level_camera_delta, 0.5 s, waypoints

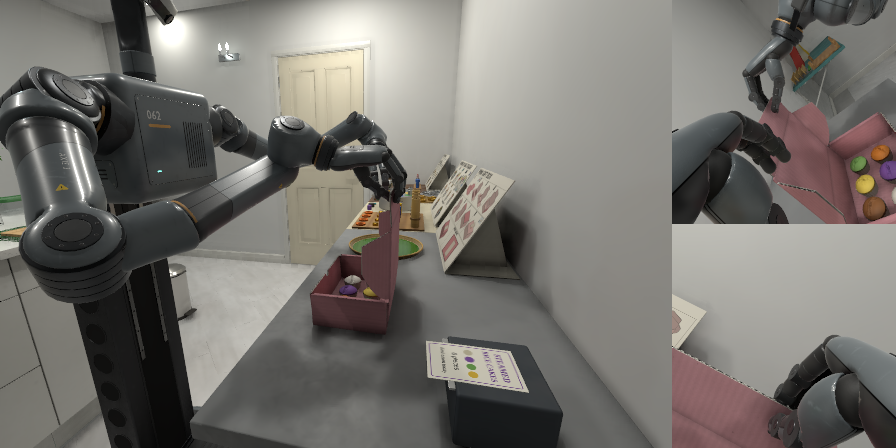R 107 95 597, 54 83 12, 83 -51 -22, 0, tips 17 40 123, 24 55 125, 6 53 124, -13 52 121. L 113 123 816, 10 92 -37, 2 37 93, 68, tips 16 -4 124, 27 -89 125, 6 -89 125, -13 -40 67. Base. Camera 362, -1 25 97, 100 2 0

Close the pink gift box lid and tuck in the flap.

R483516504494500473500t502517493i499488495m500495497r500496498 L501500500500500500499t500500500i500500500m500501500r500500500 B500500500
